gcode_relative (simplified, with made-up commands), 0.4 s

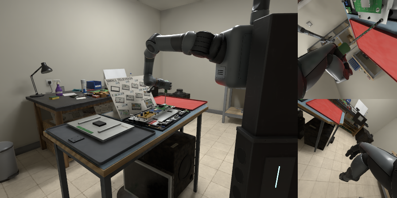R 470 -516 183, 0 0 -100, 84 54 0, 63, tips 16 7 123, 27 86 125, 6 86 125, -16 86 121. L 654 300 175, 88 -46 -15, 48 86 20, 0, tips 23 -35 95, 24 -40 68, 6 -38 65, -13 -37 59. Base. Camera -683 453 370, 98 1 -22, 1 -100 -1

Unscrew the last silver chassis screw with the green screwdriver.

T1 G91 G1 X0.0 Y0.0 Z0.0 A0.0 B0.0 C0.0 S62.0
T2 G91 G1 X8.4 Y18.2 Z-0.1 A-0.3 B0.2 C16.8 S0.0
